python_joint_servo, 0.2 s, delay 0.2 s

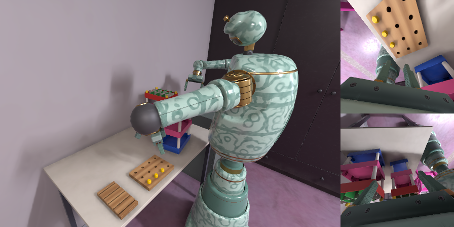R joints 86 82 -88 102 -90 90 -103, 398 -371 303, -1 50 -87, -100 -2 0, 110. L joints 80 52 -106 111 -113 78 71, 342 209 145, -24 -18 -95, 59 -80 0, 35. Torso joints 401. Base. Camera 4 827 679, 39 -82 -42, -89 -45 4
right.servo_j([1.506, 1.428, -1.533, 1.778, -1.566, 1.572, -1.790])
right.gripper.move(0.110)
left.servo_j([1.388, 0.913, -1.844, 1.940, -1.970, 1.369, 1.236])
left.gripper.move(0.035)
torso.move(0.401)
base.move(0.000, 0.000, 0.000)

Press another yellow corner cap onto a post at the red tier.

right.servo_j([1.505, 1.427, -1.534, 1.777, -1.566, 1.571, -1.790])
left.servo_j([1.261, 0.881, -1.919, 1.820, -2.008, 1.210, 1.146])
